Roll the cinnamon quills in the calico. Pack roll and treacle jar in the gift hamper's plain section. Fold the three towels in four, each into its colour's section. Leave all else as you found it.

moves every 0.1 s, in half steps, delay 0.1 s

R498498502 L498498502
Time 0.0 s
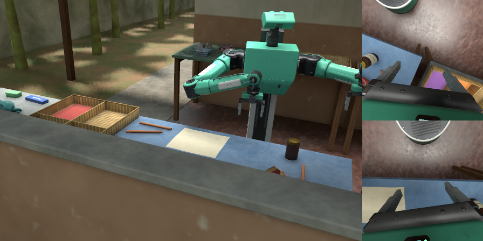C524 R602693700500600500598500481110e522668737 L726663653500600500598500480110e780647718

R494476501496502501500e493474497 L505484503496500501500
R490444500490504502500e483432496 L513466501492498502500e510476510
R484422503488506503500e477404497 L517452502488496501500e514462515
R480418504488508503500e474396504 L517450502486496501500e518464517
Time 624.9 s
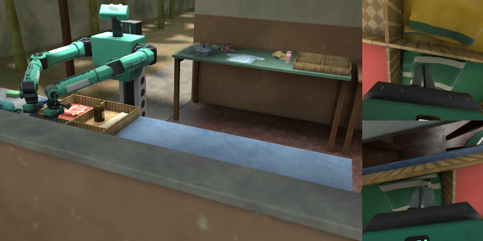C524 R297718709505600498540500592008e276651802 L329718694495600502460500408006e409642743

R504506507 L504506507
R506508507 L504508507
R503510505500500500503 L505510505
R500504502500500500503 L502504502
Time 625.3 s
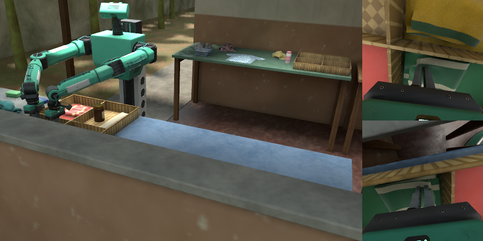C524 R297720710505600498540500592008e276651802 L329720695495600502460500408006e409642743

R502500502500500500497 L502502502
R502500502 L501504504
R502500502
L502502502
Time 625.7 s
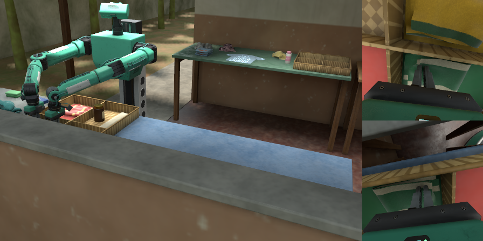C524 R297721710505600498540500592006e276652802 L329721695495600502460500408006e409643743

hold
hold
hold
hold
R500484502 L502484502
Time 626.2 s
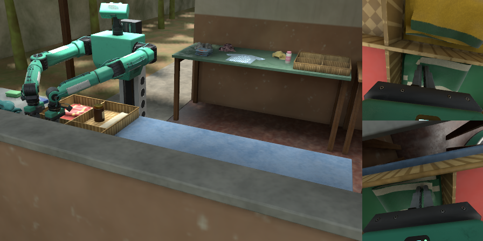C524 R297721710505600498540500592006e276652802 L329721695495600502460500408006e409643743

R500472500 L502470502
R500466502 L501462504
R501468504500500502500 L499464504
R500468502 L501466504502502500500
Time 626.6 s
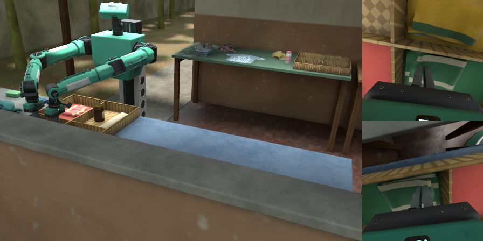C524 R297715710504600498540500592006e275649802 L329715695495600502460500408006e410639742

R500470502 L501470504
R500480502 L502480502500500500500
hold
hold
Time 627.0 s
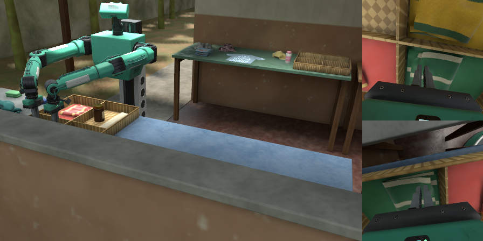C524 R297711710504600498540500592006e275647802 L329711695495600503460500409006e410637742

hold
R503508505500500502512 L506508501500500498506
R504516509501500504524 L509516496499500496512
R504520509501500504500 L511520494497500497500
R504518509501500504513 L513520495497500495506
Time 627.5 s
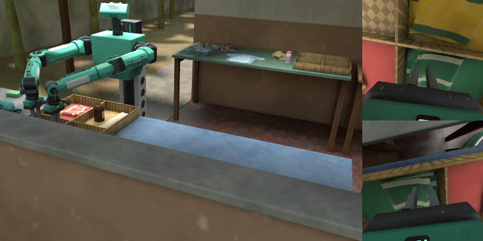C524 R297714711503600499540500592030e275648802 L330713694497600502460501409018e409639743

R506518509501498504500 L513520495
R506516509501498504500 L509518496499500496500
R504514507 L506512499
R501510506e507502494 L503508503
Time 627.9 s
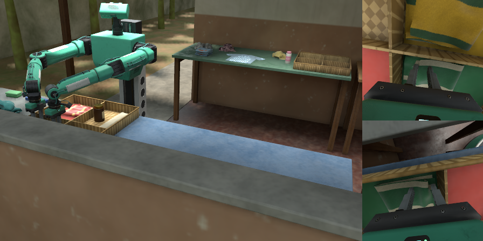C524 R298718712500600500539500592043e275650803 L332718693500600501460501409024e408642743

R501508504 L503508503
R502506502 L504508501
R503508503 L504506501
R501506504 L502506502
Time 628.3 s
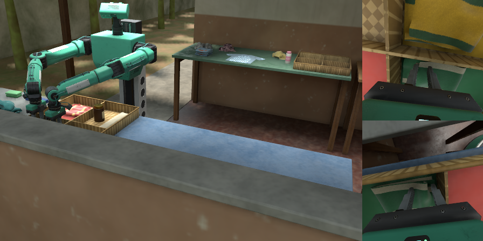C524 R298720712500600500539500592043e275650803 L332720693500600501460501409024e408643743

R500506502 L500506502
R500506502 L500506502
hold
L502500502
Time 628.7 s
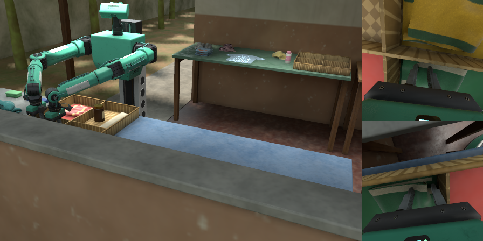C524 R298722713500600500539500592043e275651803 L332722693500600501460501408024e407644744

hold
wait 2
R502500502
R502504502 L502502502
R502506502 L502504502
